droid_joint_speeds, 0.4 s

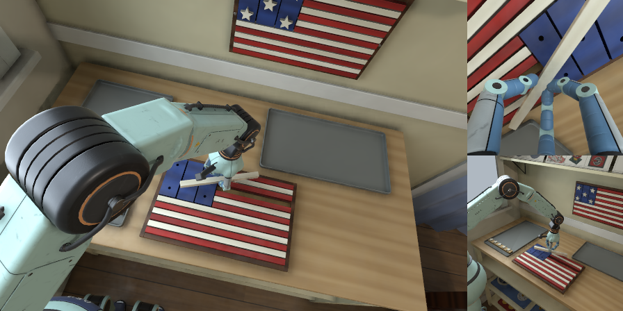R joints 33 47 83 6 52 -58, 473 -302 919, -5 8 -100, 94 35 -2, 10, tips 0 -19 146, 6 8 142, -6 8 142. Torso joints 319. Base. Camera 160 -308 1647, 47 -3 -88, 14 -99 10

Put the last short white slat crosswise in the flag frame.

[0.22, 0.18, -0.36, 0.03, 0.22, 0.42, 1.00, 0.000, 0.000, 0.000, 0.000, 0.000, 0.000, 0.000, 0.000, 0.000, 0.000, 0.000, 0.000, 0.000]
